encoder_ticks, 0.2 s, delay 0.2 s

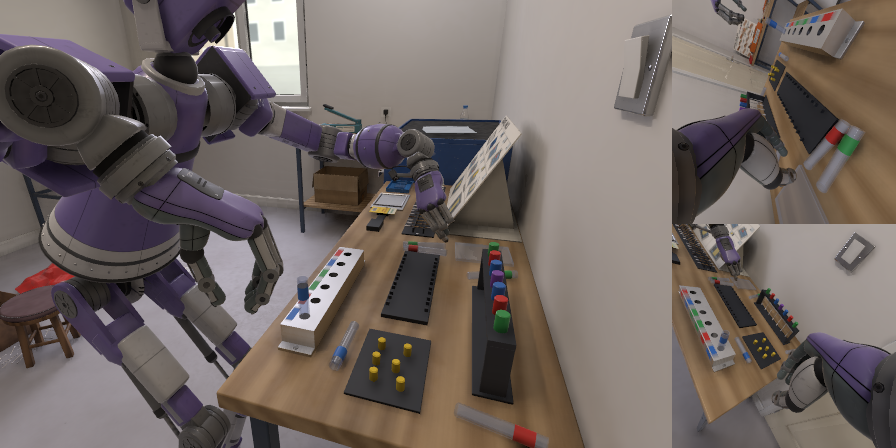R joints 97 101 -61 138 -88 54 -171, 376 -286 984, 0 0 -100, 87 50 0, 19, tips 15 30 125, 21 64 125, 4 64 125, -12 64 122. L joints 69 57 -39 97 91 -56 -81, 566 235 858, 52 -1 -85, 0 100 -1, 11, tips 15 -28 125, 15 -65 125, 7 -44 74, -10 -40 66. Torso joints 380. Base. Camera 588 -564 1190, -31 88 -37, 95 32 -2
3156,3203,1353,3615,1047,2666,107,19,15,30,125,21,64,125,4,64,125,-12,64,122,2829,2696,1601,3146,3084,1410,1127,11,15,-28,125,15,-65,125,7,-44,74,-10,-40,66,380,0,0,2048

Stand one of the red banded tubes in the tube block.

3156,3203,1352,3615,1048,2665,106,19,15,29,125,21,64,125,4,64,125,-12,64,122,2837,2690,1594,3139,3076,1399,1141,11,15,-28,125,15,-65,126,7,-43,73,-10,-40,66,380,0,0,2048
